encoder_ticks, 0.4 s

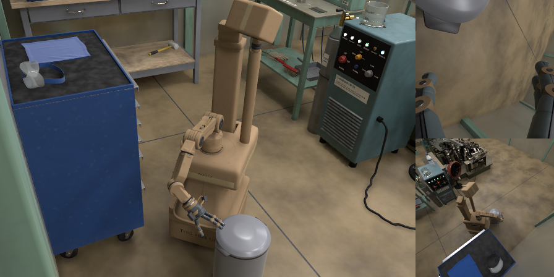R joints 3 71 63 42 69 -144, 489 145 502, 13 73 -67, 8 66 75, 106, tips 0 -64 122, 10 63 123, -10 63 123. Torso joints 90. Camera 1528 416 1711, -78 -23 -58, -31 95 5
2085,2855,2761,2521,2829,415,106,0,-64,122,10,63,123,-10,63,123,90

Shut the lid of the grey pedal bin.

done
